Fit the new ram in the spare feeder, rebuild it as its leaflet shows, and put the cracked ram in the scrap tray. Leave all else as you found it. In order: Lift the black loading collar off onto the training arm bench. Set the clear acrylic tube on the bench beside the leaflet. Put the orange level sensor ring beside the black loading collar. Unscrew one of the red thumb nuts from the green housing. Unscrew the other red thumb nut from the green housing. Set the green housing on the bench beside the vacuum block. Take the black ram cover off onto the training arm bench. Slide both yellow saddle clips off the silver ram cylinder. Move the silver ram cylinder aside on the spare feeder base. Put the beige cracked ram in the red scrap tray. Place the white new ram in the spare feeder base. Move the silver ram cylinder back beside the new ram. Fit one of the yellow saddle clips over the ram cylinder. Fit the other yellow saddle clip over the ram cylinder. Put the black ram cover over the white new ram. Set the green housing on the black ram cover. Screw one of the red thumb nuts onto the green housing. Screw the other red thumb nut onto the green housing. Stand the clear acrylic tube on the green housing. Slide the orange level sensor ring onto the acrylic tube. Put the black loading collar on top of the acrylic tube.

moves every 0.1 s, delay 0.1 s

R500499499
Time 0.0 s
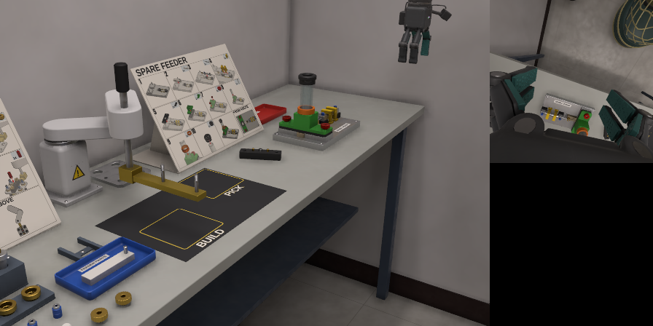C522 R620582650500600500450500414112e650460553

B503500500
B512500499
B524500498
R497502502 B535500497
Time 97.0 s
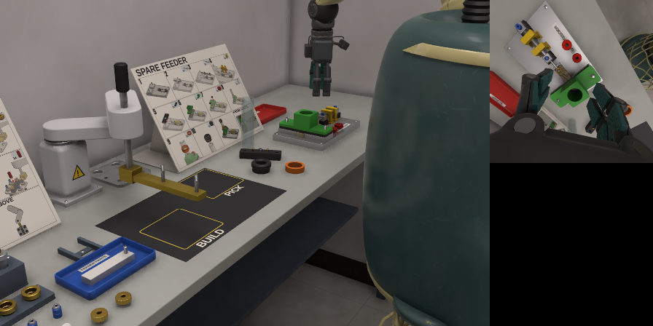C522 R554606659501600500491500400072e600459593

R481533491500531500500
R492543496500514500500
R500539499500505501500
R502527500
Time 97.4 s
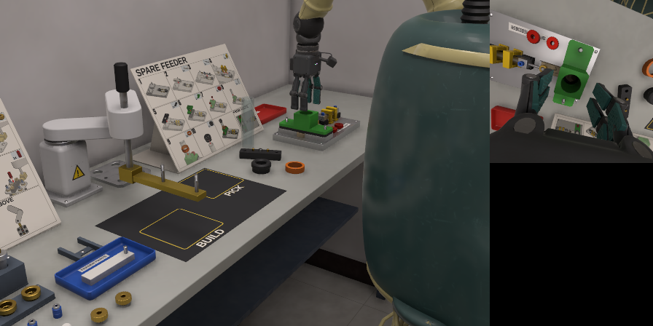C522 R545618655501600500445500416072e579464592

R501513499
R500504499500499500500
hold
hold
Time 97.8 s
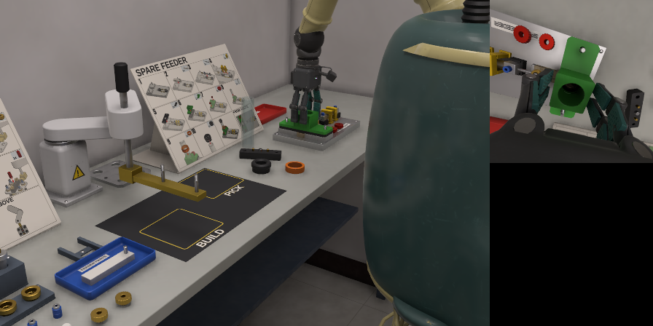C522 R545626655500600500444500417072e577468597

hold
R500499499
R500499499500500500472
hold
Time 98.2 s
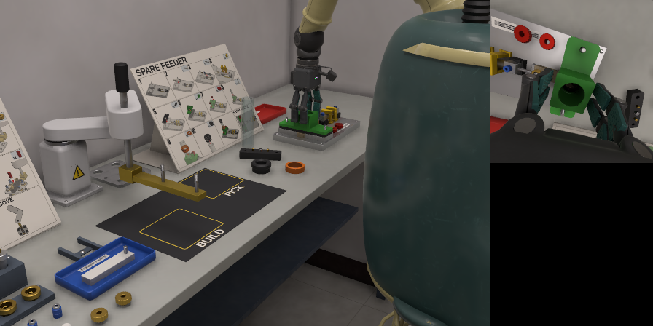C522 R545626655500600500445500417072e577468597

hold
hold
R500494499
R499485499
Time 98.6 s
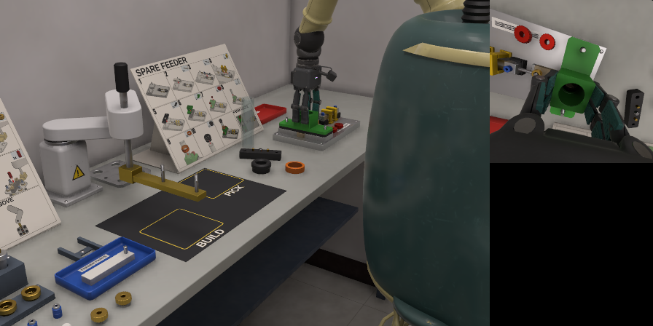C522 R545626655500600500445500417056e577468597

R499472497
R498460492
R496466480
R494487465
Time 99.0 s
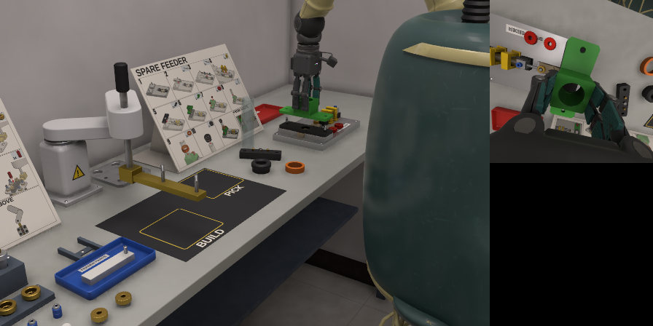C522 R545613653500600500445500417056e581462589

R492509456
R491522455
R491528458
R492531461
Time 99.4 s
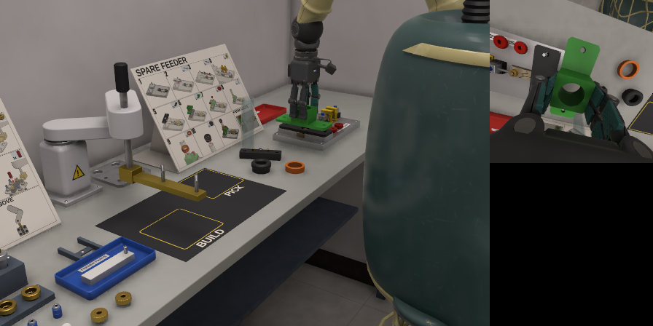C522 R541618634500600500445500417056e578459580

R494533471
R497533486
R499529496
R500520500
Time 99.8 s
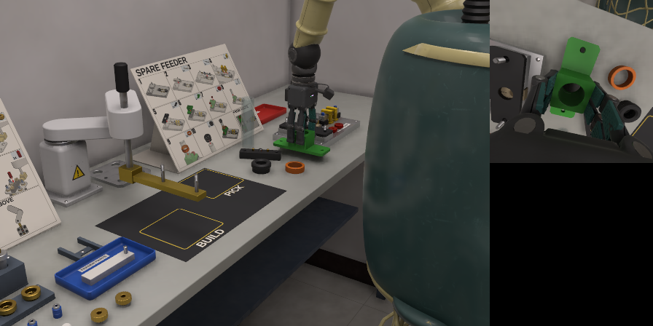C522 R539632624500600500445500417056e569464583

R501510500
hold
hold
hold
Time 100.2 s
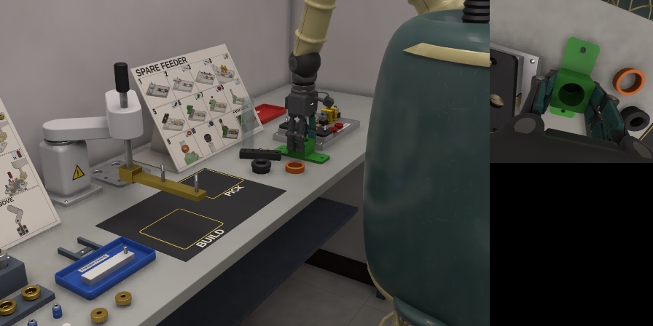C522 R540636624500600500445500417056e566467588

hold
R500500500
hold
R500501501
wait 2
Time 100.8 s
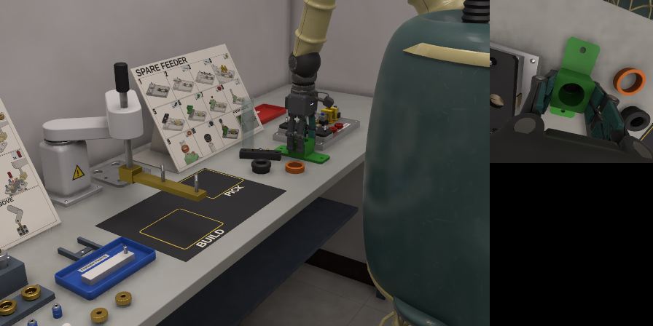C522 R540636625500600500445500417056e566467588

R500501500500500500516
hold
hold
hold
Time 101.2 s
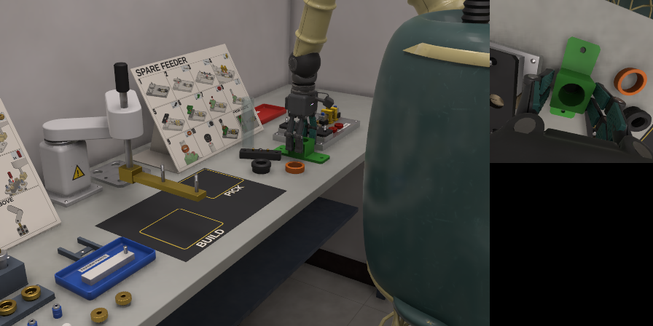C522 R540637625500600500445500417072e566468588

R500498499
R500488500
R500477502
R502472513500500500503
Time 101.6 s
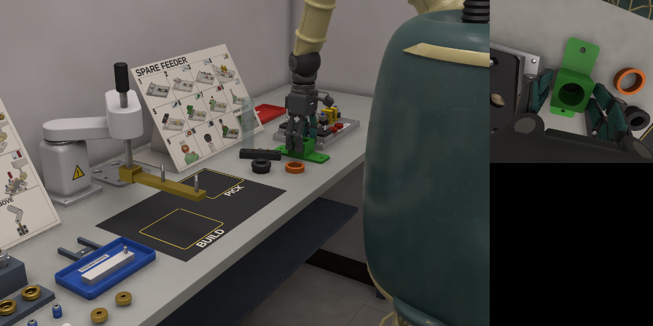C522 R540635625500600499445500417072e567466587

R504475526500500500503
R507487541500500500503
R509499550500500499495
R510507552e504516530
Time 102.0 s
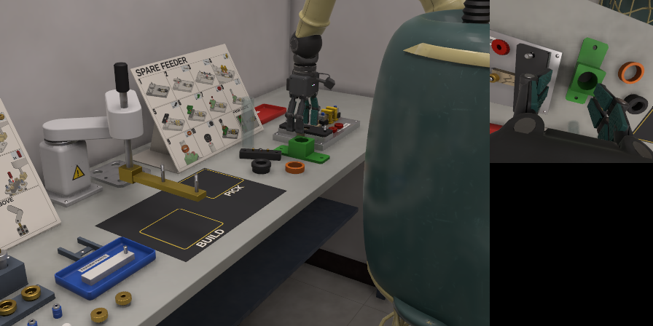C522 R541625636500600500445500417075e574463586

R509511547e502518530
R506516530e499517525
R502519511e495514517
R500513501e495508508
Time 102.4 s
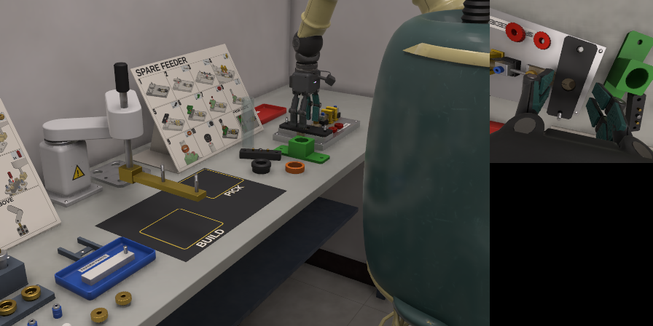C522 R545630655500600499445499417070e576470599

Re497502501
hold
hold
hold
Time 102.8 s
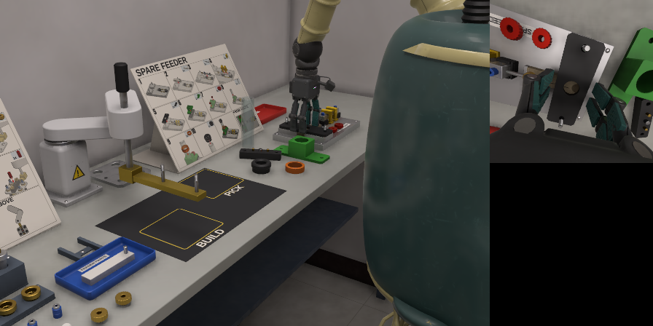C522 R545633655501600500445500417070e574472601

hold
hold
R500499499
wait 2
R500500499500500500474
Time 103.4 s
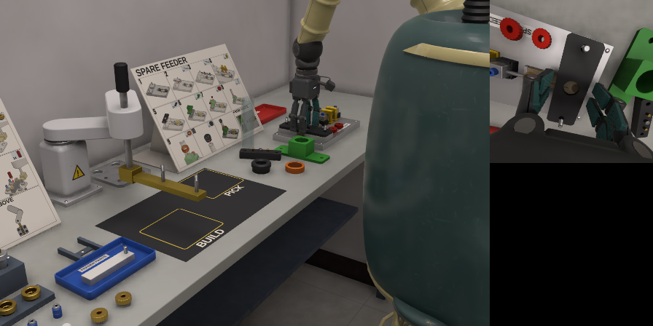C522 R545633655501600500445500417070e574472601

hold
hold
hold
R499498499
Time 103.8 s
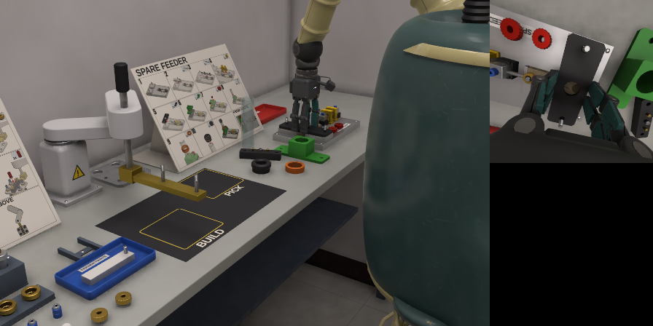C522 R545633655501600500445500417055e574472601

R500489499
R500478499
R502464498500502501500
R506456496500507500500
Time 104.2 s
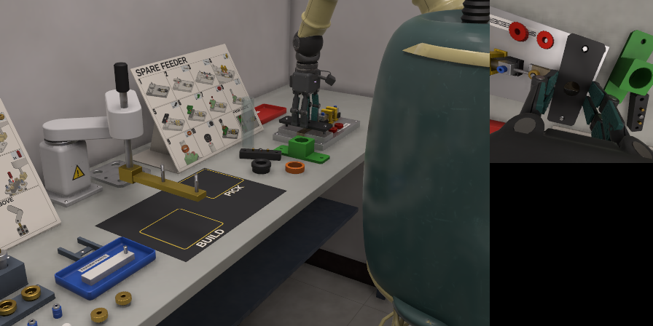C522 R545627655500600500444500417055e576470598

R518463491500523500500
R529480486500539500500
R536501483500549500500
R538516482499552499500e476502486
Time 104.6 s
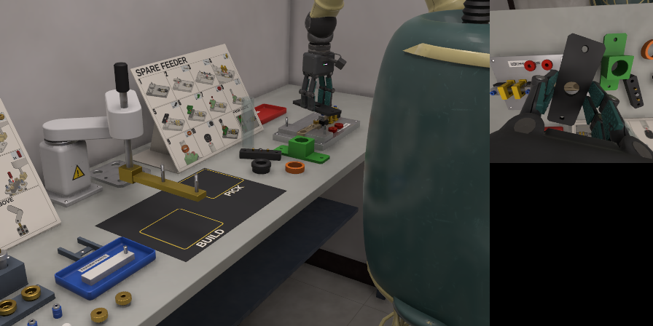C522 R554615651499600500415499447055e580460585

R538523481499553499500e475507495
R537525480500552499500e479509502
R536528480500550499500e486511510
R533532482500544500500e492514519
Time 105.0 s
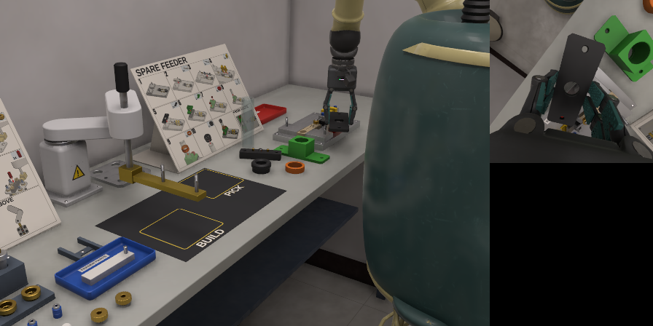C522 R571625643500600500403500523055e571462582

R520535489500528500500e500517528
R509534495500511499500
R502525499
R500515500
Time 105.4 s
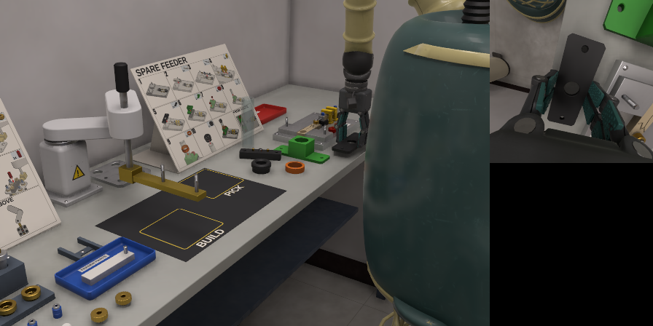C522 R579640639500600499417500556055e570469594

R500506499
hold
hold
hold
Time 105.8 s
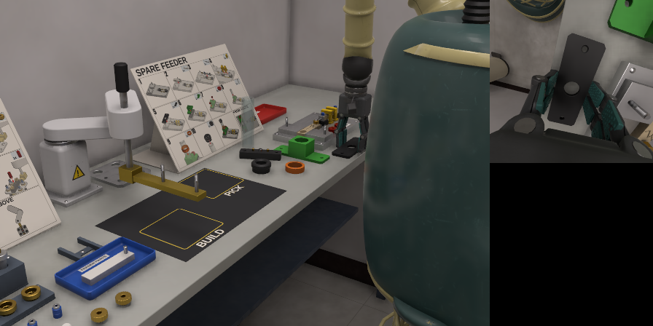C522 R579642639500600500417500555055e571472598

R499501500500500500515
R499501500500500500514
hold
R500500500
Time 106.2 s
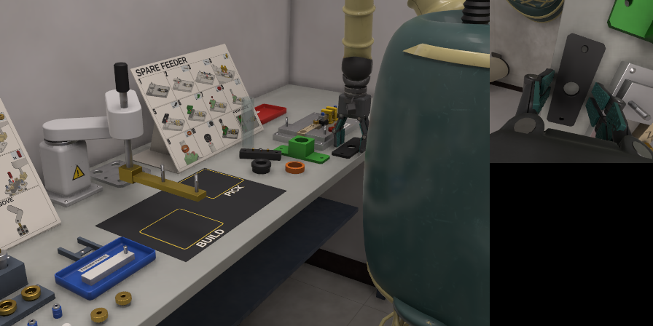C522 R578642639500600499417500556070e571472598

R501493500
R500483501
R498472508
R496464521
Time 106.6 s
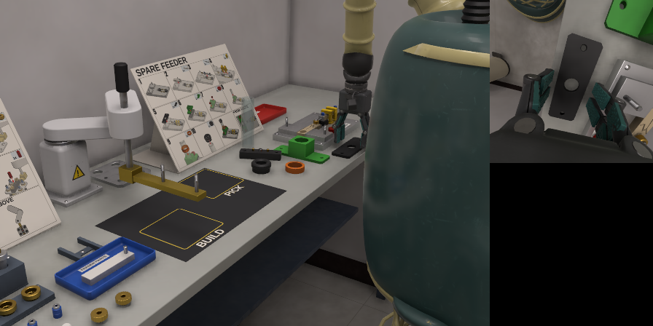C522 R578638640500600500417500556070e570470595

R493466534500500500478
R490476544
R489485551
R488488554
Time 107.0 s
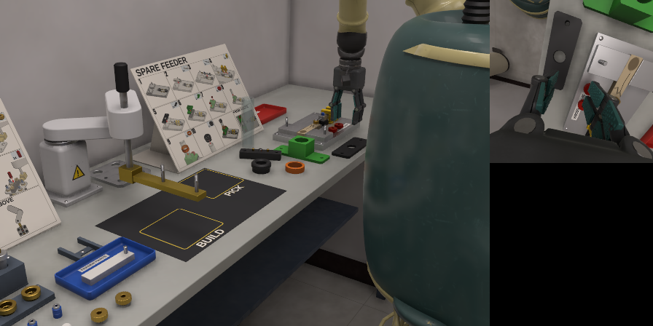C522 R575625655500600500417500555048e565468587

R488489554
R489488554
R490497549
R491514541
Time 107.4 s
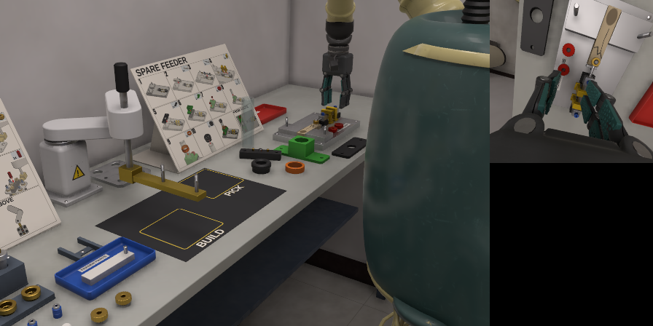C522 R570620679500600499417501555048e560475594

R493526528
R497527512e497519520
R500519502e498510511
R500508498
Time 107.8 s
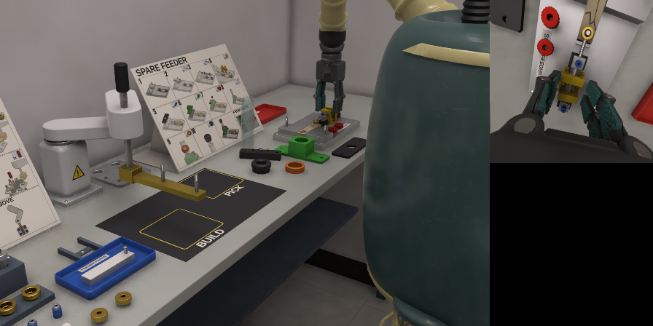C522 R567630689500600499417501555048e558485605

hold
hold
hold
R500499499500500500476
hold
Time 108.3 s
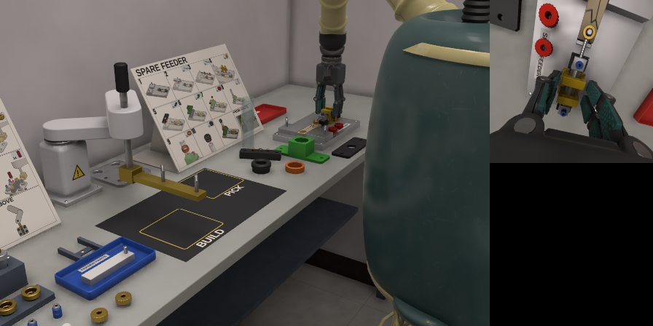C522 R567631689500600500417500555048e558486606

hold
hold
hold
hold
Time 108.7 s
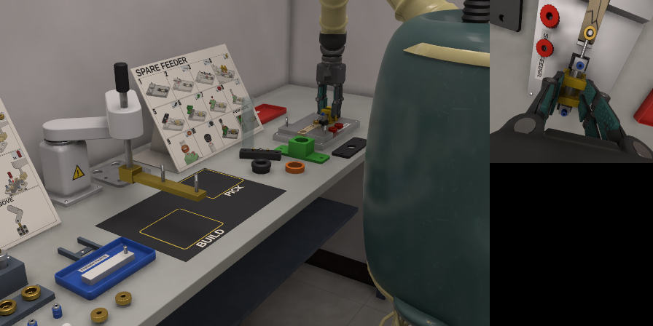C522 R567631688500600499417500555035e558486606

R500497500
R500491499
R500483499
R500476499
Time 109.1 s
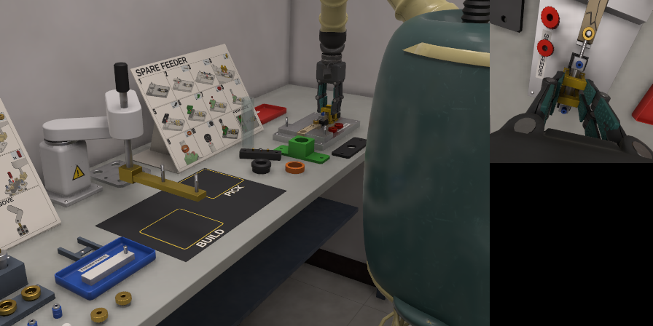C522 R567629688500600500417500555035e558485605

R506472497
R514470493
R523482488
R532506485
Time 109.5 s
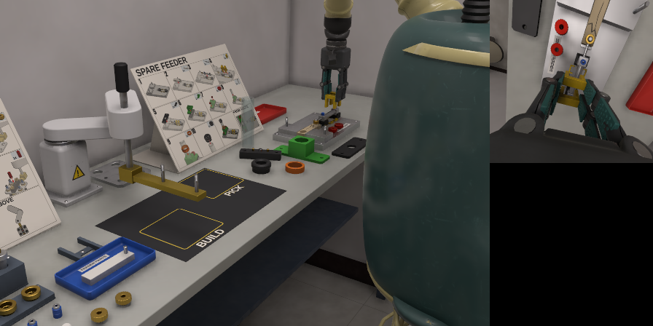C522 R571617687500600500417500555035e560478599

R530526487
R518533494
R507528497
R501519498e499510510
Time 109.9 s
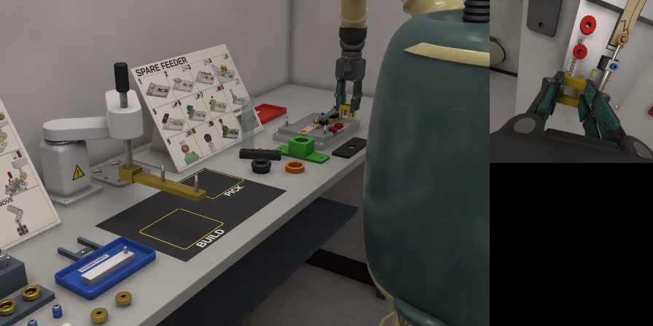C522 R582628683500600499417500556035e568478604

R500509498e498506505
R500503499e499502502
Re500500501
hold
